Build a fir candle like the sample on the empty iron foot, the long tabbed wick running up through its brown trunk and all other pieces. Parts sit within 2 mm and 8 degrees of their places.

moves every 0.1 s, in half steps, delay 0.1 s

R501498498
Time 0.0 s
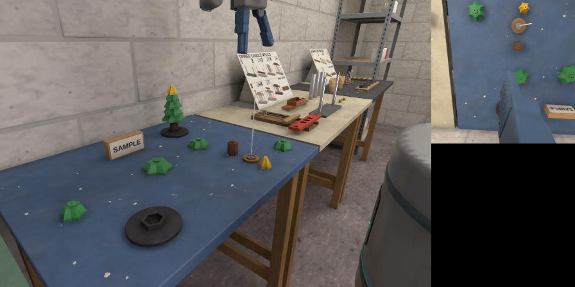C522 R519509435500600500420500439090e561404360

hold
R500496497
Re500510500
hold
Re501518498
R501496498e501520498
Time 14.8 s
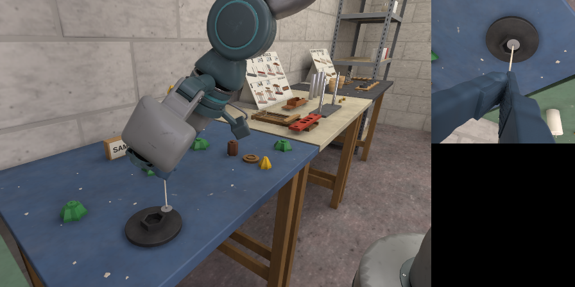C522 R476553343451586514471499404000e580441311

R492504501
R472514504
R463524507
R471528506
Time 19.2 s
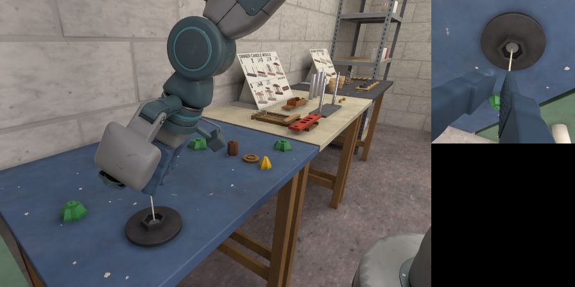C522 R469562345462592511471499404010e565444316

R529522491493498475500
R526522492494500478500
hold
hold
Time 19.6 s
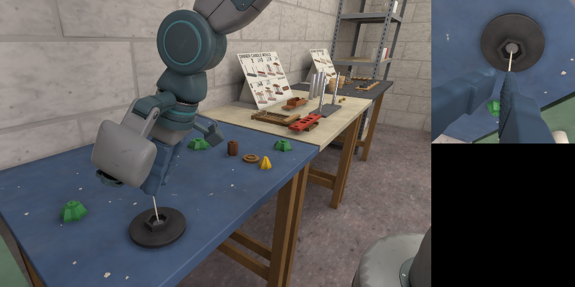C522 R470562344467594509471499404010e564444316

hold
R523524492499498492500
R527526490501498496500
R529528491500500497500
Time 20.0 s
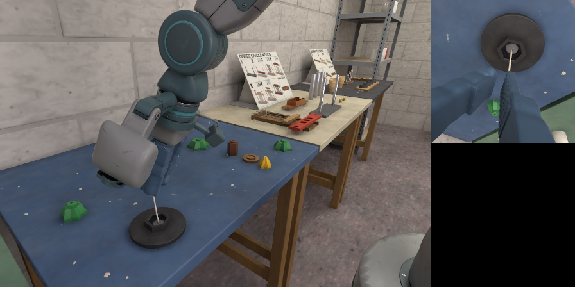C522 R470562344464593510471500404010e565444316

R531532491498500496500
R533534492499500494500
R534536490499500494500
R537538490500498493500
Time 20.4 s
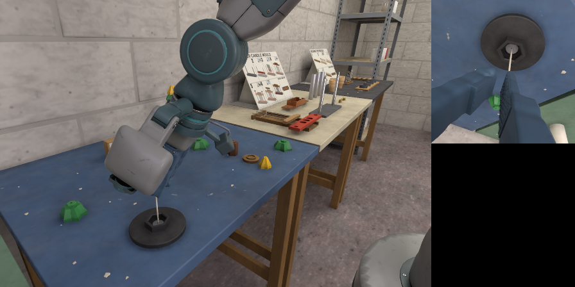C522 R472562344456589513471499404010e569443314

R537540490499498492500
hold
R530540492496500482500
hold
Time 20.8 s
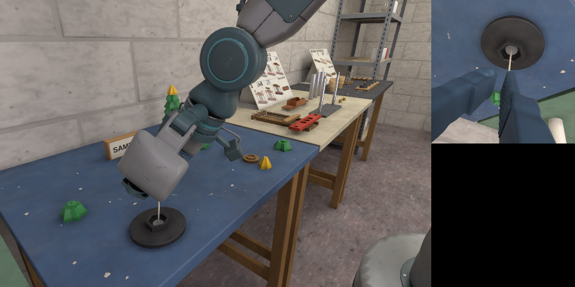C522 R473562343451586514471499404010e572442314

hold
R527542493
R530542492
R534544490
R535544489
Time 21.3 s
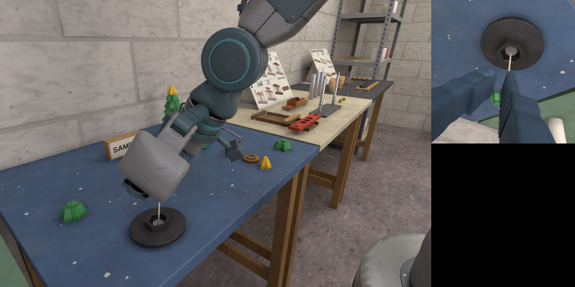C522 R474562343451586514471499404010e573442313

R535544489
R534544490
hold
R531544491
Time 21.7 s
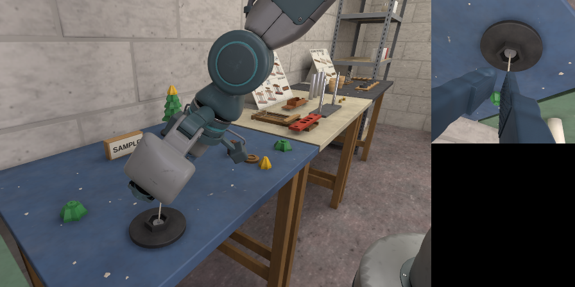C522 R475562343450585515471499404010e574442313

hold
hold
R533546489
R537546490
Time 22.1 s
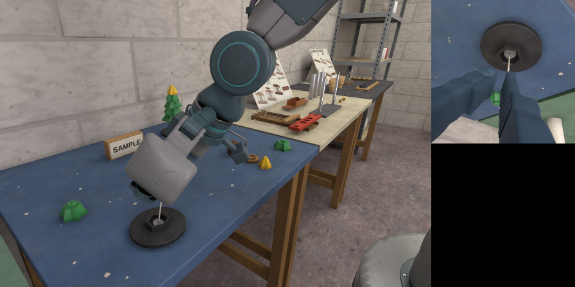C522 R476562342450585515471499404010e574442313

R540546489494498474500
R538546488493498473500
R538546488
R535546489493500473500
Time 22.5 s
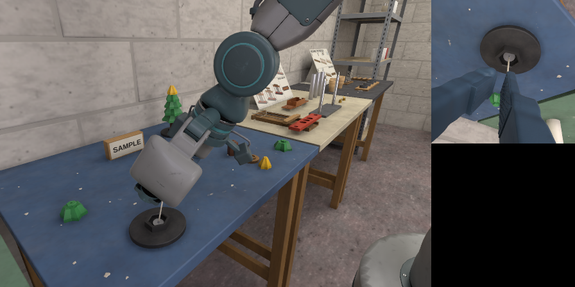C522 R477563342451586514471500404010e575442313

hold
hold
R523540492
hold
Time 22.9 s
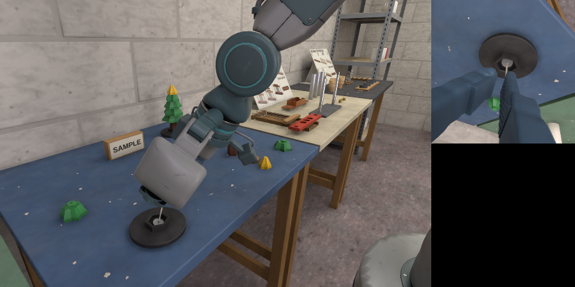C522 R479564341453587514471500404010e575442313

hold
R522538494493500475500
R525538493493500473500
R526540492493498473500
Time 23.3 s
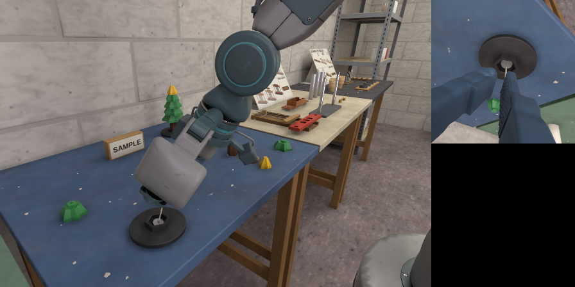C522 R479564341455588513471500404010e575442313

R529540491493498473500
R531540491492500470500
R531540491491500469500
R531540491491500469500
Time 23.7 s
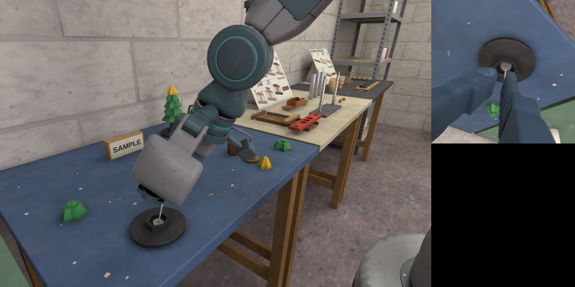C522 R480564341459591512471500404010e574442313

R534540490492500470500
R520536493493498475500
hold
hold
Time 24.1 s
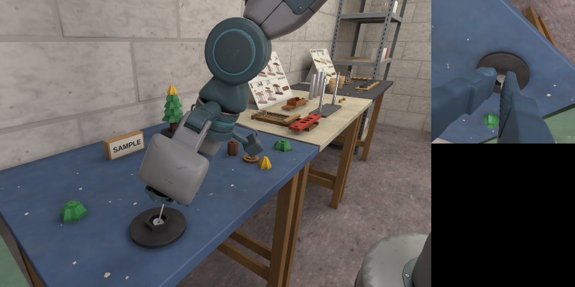C522 R484564340468594509471500404010e573442313

R500538500
hold
R500532500
R497528500498500486500
R496522502496500482500
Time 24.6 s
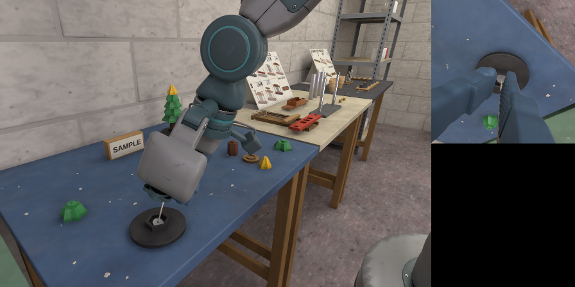C522 R484564340468594509472500404010e573442313

R495518504494500478500
R492516504493500475500
R493514502492500474500
R493516502493500473500
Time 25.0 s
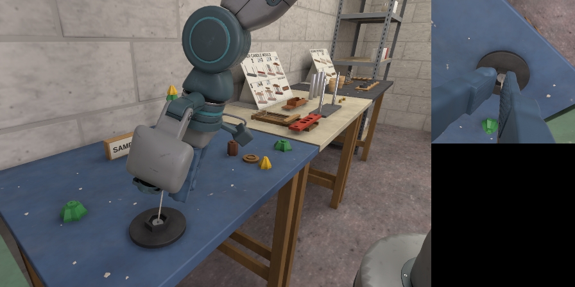C522 R482563341478597506472499404010e568443315

R493516502493500475500
R494516501494500478500
R500516500494500481500
R503516500496500485500
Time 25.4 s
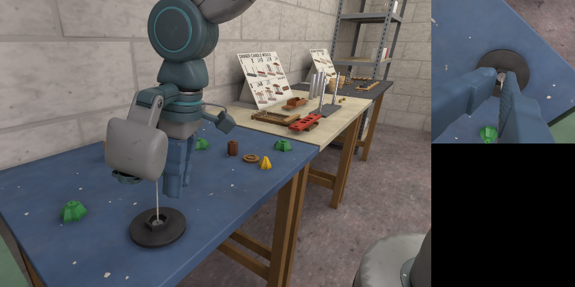C522 R480562341491600502472499404010e561445317

R504516498497500488500
hold
hold
hold
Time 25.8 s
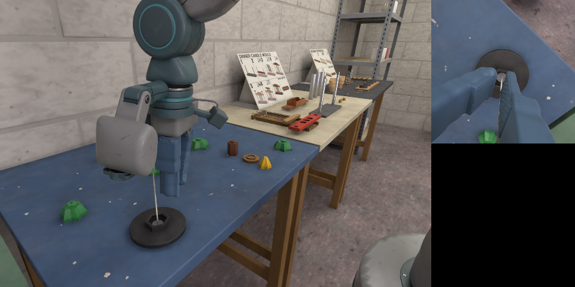C522 R480562341494600501471499404010e560446318

R506512499501500496500
R503508500
R503504500501500498500
R503500500
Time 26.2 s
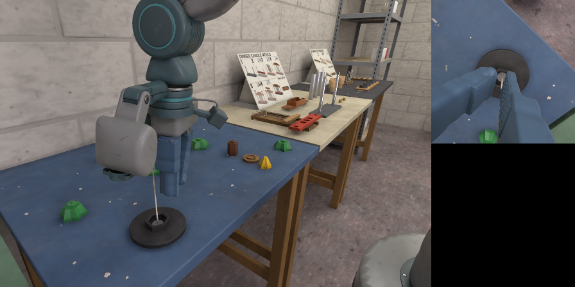C522 R479562342493600502472500404010e560446317

R504494498
R504488498501500498500
R514484495502500504500
R526482492503500510520
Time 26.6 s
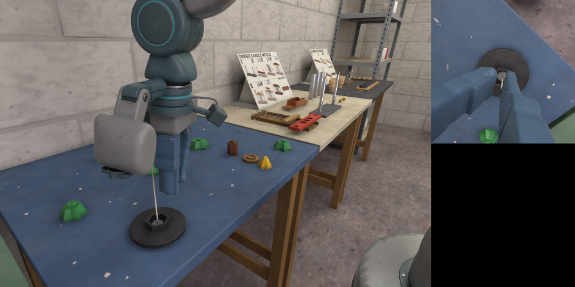C522 R480560341493600502472500404010e562445316

R534480490504500515500
R537482490506500519500
R533486492506500519500
R525490493504500515500
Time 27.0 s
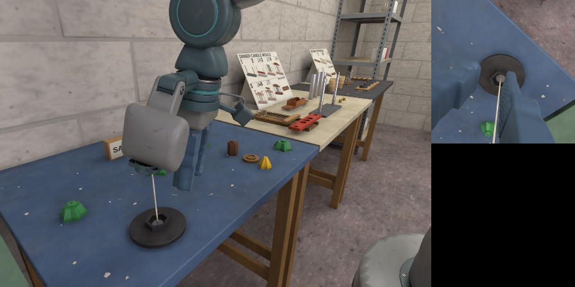C522 R488556339479598506472500404030e576442312

R514494498
hold
hold
R501498498502500501500
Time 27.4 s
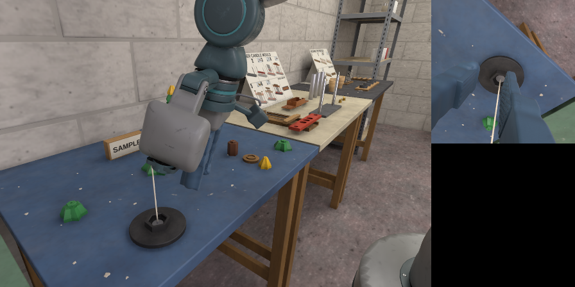C522 R488556339477597506471500404030e579441312

hold
hold
hold
hold
R514500532502506501516
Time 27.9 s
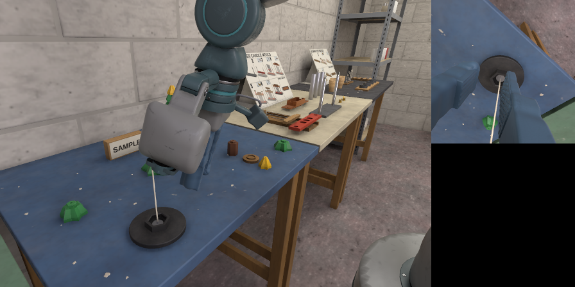C522 R488556339477597507472500404030e580441311

R525502568502514504500
R532504595505524506500
R534506606509532509500
R537508609510538510500
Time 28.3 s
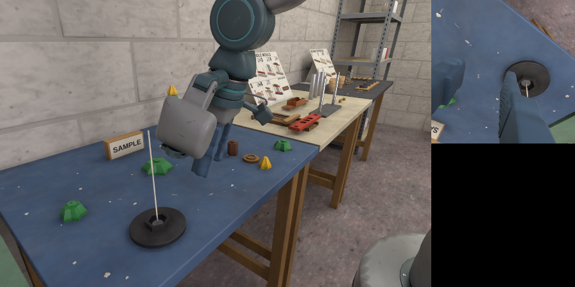C522 R495558360474595515454501411046e580441313

R537510609510538510500
R537508609512538511500
R539508610512538511500
R539508610510538510500
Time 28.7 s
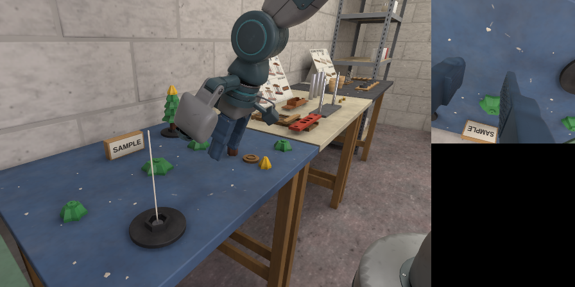C522 R501560380472592527434502425046e579442317

R538508611511538508500
R538510611513538509500
R538512607512536511500
R534510589509528509500
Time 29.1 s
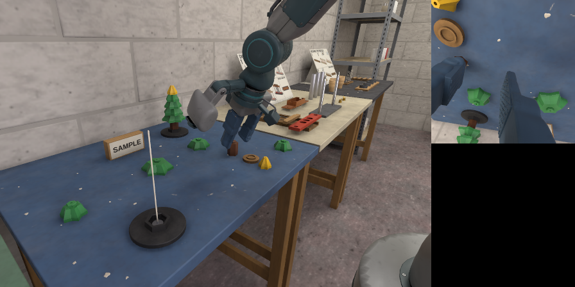C522 R509563405475588540415500447046e574443325

R527508572506518505500
R518506550
R512506531503504500500
R505500516
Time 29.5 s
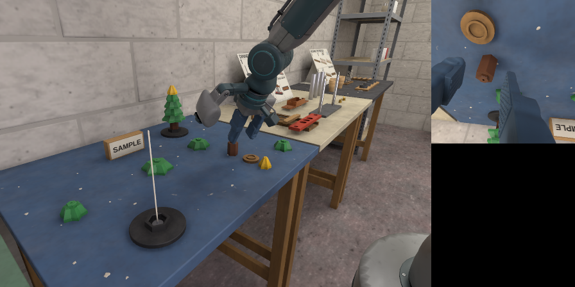C522 R512565414476587543412500452046e572445331

hold
hold
hold
hold
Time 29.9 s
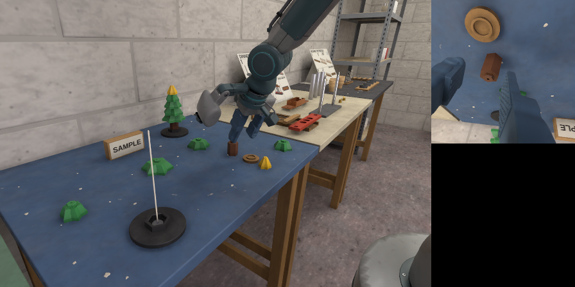C522 R512565415477587544412500453046e572445332

hold
R500498497
hold
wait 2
R490518520
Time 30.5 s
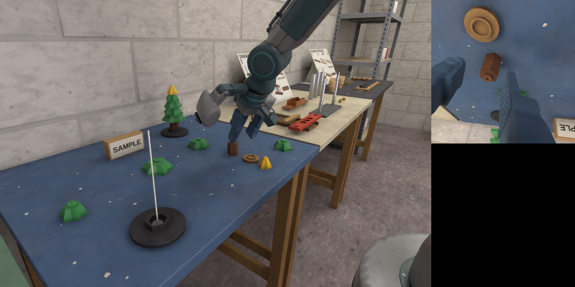C522 R512565415477587544412500453046e571445332

R481536543
R481544546
R490532530
R498520513
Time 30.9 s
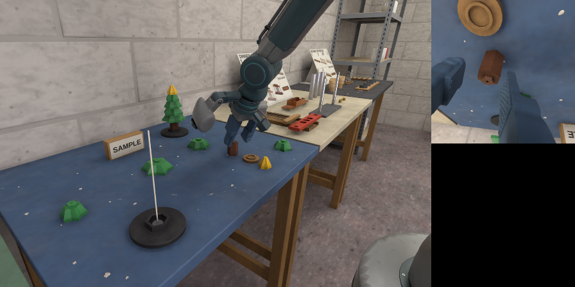C522 R509573423477587543412500453046e565450341

R501514506
R503508502
R502504501502500501474
R503500500
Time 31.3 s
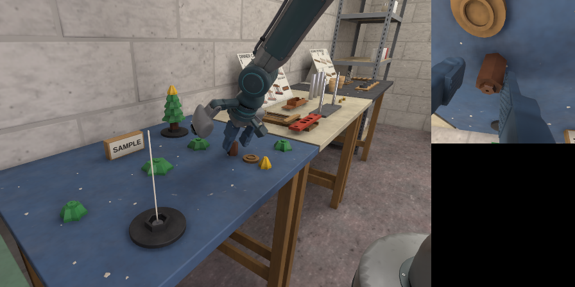C522 R509576424477587544412500453046e564451343

R504500501
hold
hold
hold
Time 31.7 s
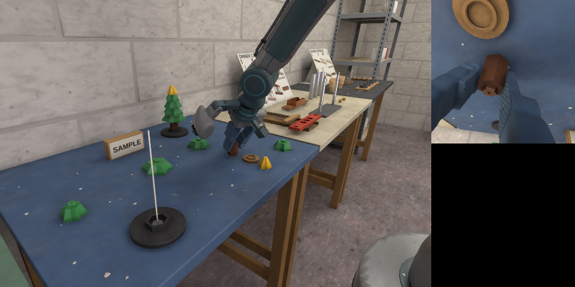C522 R509576424476587544412500453027e564451344

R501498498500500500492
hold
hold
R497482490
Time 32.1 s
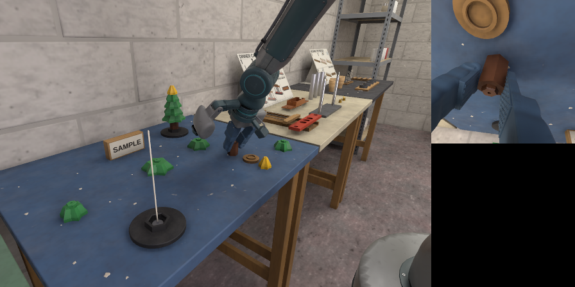C522 R509576424476587544412500453027e564451344

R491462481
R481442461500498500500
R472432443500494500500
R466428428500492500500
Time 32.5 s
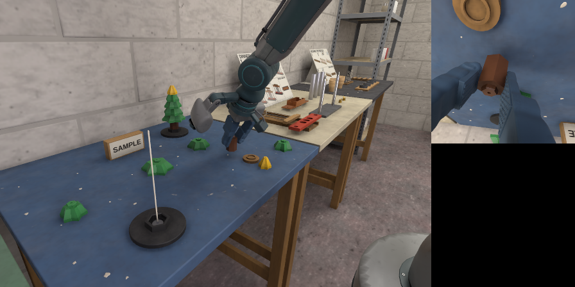C522 R506568419476586544412500452028e568447334

R463432419500488500500
R462436413497488500500
R462438410497486500500
R460440409497486500500
